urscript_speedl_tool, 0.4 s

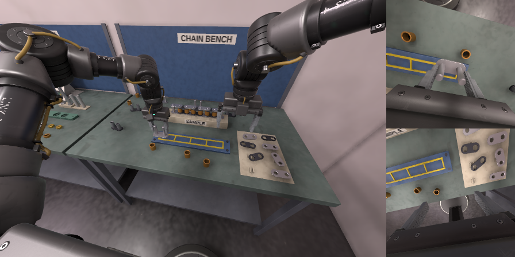R 155 307 367, 0 100 0, 98 0 -20, 110. L -162 419 472, 0 100 -1, -98 0 20, 60. Base. Camera 534, 0 66 75, 100 0 0

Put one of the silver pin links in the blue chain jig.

speedl(in_tool([0.000, 0.000, 0.000, 0.00, 0.00, 0.00]), a=5) # right
rq_move(0) # right
speedl(in_tool([-0.098, -0.014, 0.093, 0.00, 0.00, 0.00]), a=5) # left
rq_move(140) # left
set_base([0.000, 0.000, 0.000])
